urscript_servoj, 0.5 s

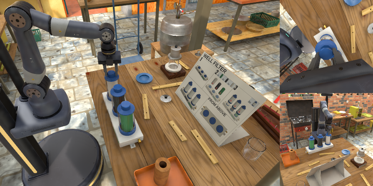R joints 15 16 84 0 81 90, 441 -101 211, -1 1 -100, 97 -25 -1, 43. Torso joints 405. Camera 293 -897 782, 27 70 -67, 93 -36 0
servoj([0.2605, 0.2733, 1.4621, 0.0033, 1.4163, 1.5621])
rq_move(155)
set_torso([0.405])

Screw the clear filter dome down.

servoj([0.2624, 0.2766, 1.4567, 0.0066, 1.4157, 2.2089])
rq_move(178)
